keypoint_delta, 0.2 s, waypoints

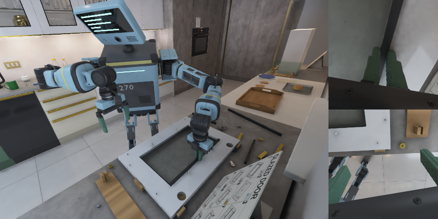R -226 348 544, 4 100 -3, -60 0 -80, 110. L 141 559 529, 0 100 0, 68 0 -73, 11. Base. Camera 610, -2 47 88, 100 5 0

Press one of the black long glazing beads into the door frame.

R501500499500501500500501500 L501507501493500508507500492 B500500500
